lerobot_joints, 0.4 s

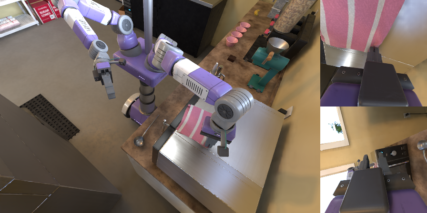R joints 4 47 51 114 7 -22 28, 468 221 354, 49 84 -23, -5 -24 -97, 30. L joints 16 52 -95 49 58 91 120, 377 638 312, 6 10 -99, -26 96 9, 3. Torso joints 361. Camera 648 576 825, -46 -29 -84, -61 79 6
{"right_j1.pos": 4.4, "right_j2.pos": 47.0, "right_j3.pos": 50.8, "right_j4.pos": 113.9, "right_j5.pos": 7.1, "right_j6.pos": -22.3, "right_j7.pos": 28.1, "right_grip.pos": 32, "left_j1.pos": 16.2, "left_j2.pos": 51.9, "left_j3.pos": -95.0, "left_j4.pos": 48.5, "left_j5.pos": 57.9, "left_j6.pos": 91.5, "left_j7.pos": 119.6, "left_grip.pos": 3, "t1.pos": 361.0}

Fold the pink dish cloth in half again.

{"right_j1.pos": 16.5, "right_j2.pos": 36.6, "right_j3.pos": 53.0, "right_j4.pos": 123.0, "right_j5.pos": 8.5, "right_j6.pos": -24.4, "right_j7.pos": 31.7, "right_grip.pos": 32, "left_j1.pos": 16.9, "left_j2.pos": 51.6, "left_j3.pos": -94.7, "left_j4.pos": 46.9, "left_j5.pos": 57.8, "left_j6.pos": 92.2, "left_j7.pos": 120.3, "left_grip.pos": 7, "t1.pos": 361.0}
